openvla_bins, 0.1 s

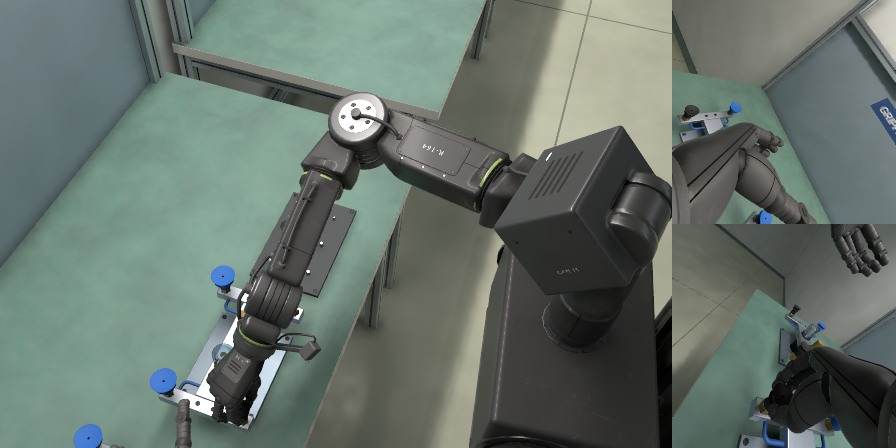R -145 285 1068, -2 67 74, -65 56 -52, 14, tips 12 25 104, 21 51 105, 4 53 104, -9 36 47, -18 35 43. L -220 245 827, -43 -68 59, 82 -57 -7, 81, tips 13 10 103, 18 -89 104, 3 -89 105, -11 -90 102, -24 -88 86. Base. Camera 1942, 1 -61 -79

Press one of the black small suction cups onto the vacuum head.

128 127 126 128 128 128 0 128 128 128 128 128 128 128 128 128 128 128 128 128 128 128 128 128 128 128 128 128 255 128 128 128 128 128 128 128 128 128 128 128 128 128 128 128 128 128 128
